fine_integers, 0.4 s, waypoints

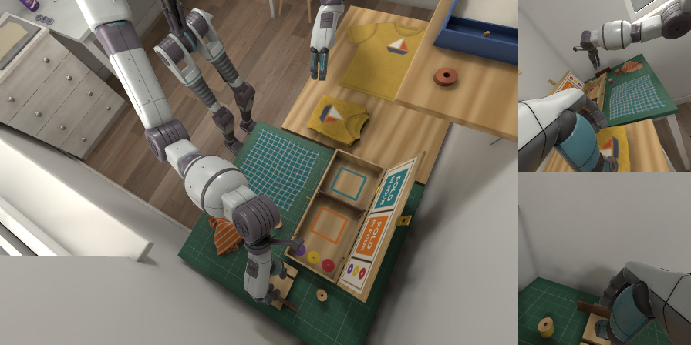R 860 -533 929, 34 6 -94, 14 -99 -1, 25, tips 21 35 153, 29 81 154, 6 80 154. L 564 82 1003, 4 -8 -100, -50 86 -9, 56, tips 21 -20 153, 30 -96 155, 6 -96 154. Base. Camera 878 -437 1666, -34 16 -93, 76 62 -17
85953,-53289,92942,-30520,-2176,-5454,2517,2108,3500,15308,2932,8095,15431,557,8018,15416,56390,8165,100290,-8078,30104,-1334,5578,2124,-1968,15305,2975,-9578,15455,598,-9593,15405,0,0,0

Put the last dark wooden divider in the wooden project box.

85798,-56991,93325,-30533,-2161,-5528,2545,2178,3496,15265,2939,8128,15448,561,8045,15393,56406,8163,100307,-8077,30103,-1321,5588,2082,-1984,15326,2972,-9532,15478,593,-9615,15452,10,14,2
